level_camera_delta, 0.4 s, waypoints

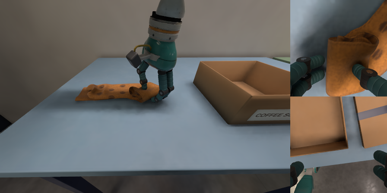R 368 -3 155, 0 100 -1, 100 0 -8, 100, tips 0 -59 146, 12 57 147, -12 58 147. L 17 167 248, -12 98 14, -64 -18 74, 38, tips 0 28 145, 12 -28 147, -12 -28 147. Base. Head 9 37. Camera 189, 0 61 80, 100 0 0

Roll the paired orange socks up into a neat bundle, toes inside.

R500500500500500500501t500500500i500500500m500500500 L494499507500500500485t500492500i500508499m500507500 B500500500
